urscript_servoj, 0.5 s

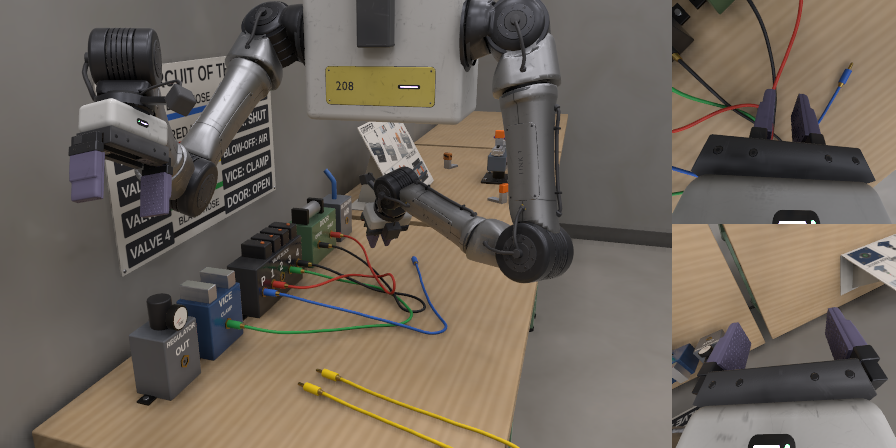R joints 48 7 -19 94 25 -107 120, 636 -133 392, 44 20 -87, 90 -9 43, 94. L joints 20 14 -116 126 25 -71 -21, -73 -53 110, -44 -38 -82, -65 76 0, 24. Torso joints 556. Base. Camera 1178 352 585, -88 -36 -32, -37 93 -2
servoj([0.8407, 0.1269, -0.3319, 1.6423, 0.4445, -1.8726, 2.0973]) # right
rq_move(0) # right
servoj([0.3534, 0.2427, -2.0329, 2.1941, 0.4300, -1.2340, -0.3654]) # left
rq_move(191) # left
set_torso([0.556])
set_base([0.000, 0.000, 0.0000])

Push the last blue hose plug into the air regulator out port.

servoj([0.2923, 0.2267, -2.2400, 2.1505, 0.3776, -1.2410, -0.4914]) # left
